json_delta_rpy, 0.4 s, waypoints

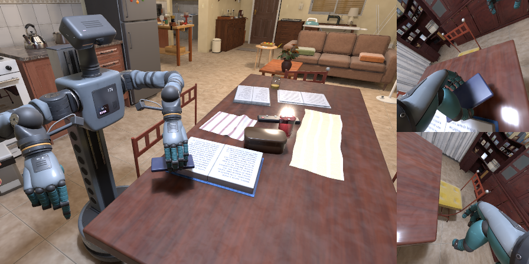R 430 -420 129, 8 -4 -100, 90 -42 8, 39, tips 15 9 125, 15 84 126, 6 44 74, -10 41 66, -22 39 60. L 532 -117 101, 4 -2 -100, -62 78 -4, 65, tips 15 -6 124, 20 -86 125, 4 -86 125, -13 -86 122, -28 -82 109. Camera 906 -600 568, -42 75 -50, 87 50 1

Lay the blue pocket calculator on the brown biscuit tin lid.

{"right": {"position": {"x": -0.2, "y": 62.0, "z": 0.0}, "rotation": {"roll": 0.1, "pitch": 0.6, "yaw": 12.4}, "grip": 0.38, "thumb": {"thumb_x": 0.0, "thumb_y": 2.8, "thumb_z": 0.0}, "index": {"index_x": 0.0, "index_y": -3.0, "index_z": 0.0}, "middle": {"middle_x": 0.0, "middle_y": 0.0, "middle_z": -0.6}, "ring": {"ring_x": 0.0, "ring_y": 0.1, "ring_z": -0.6}, "little": {"little_x": 0.7, "little_y": 0.2, "little_z": -0.8}}, "left": {"position": {"x": 39.6, "y": 88.0, "z": 18.4}, "rotation": {"roll": -1.1, "pitch": -1.8, "yaw": 12.6}, "grip": 0.52, "thumb": {"thumb_x": -0.3, "thumb_y": -25.0, "thumb_z": -2.9}, "index": {"index_x": -0.3, "index_y": 13.9, "index_z": -1.0}, "middle": {"middle_x": 0.2, "middle_y": 5.7, "middle_z": -0.7}, "ring": {"ring_x": 0.4, "ring_y": 3.3, "ring_z": -0.2}, "little": {"little_x": 0.0, "little_y": -0.6, "little_z": 0.0}}}
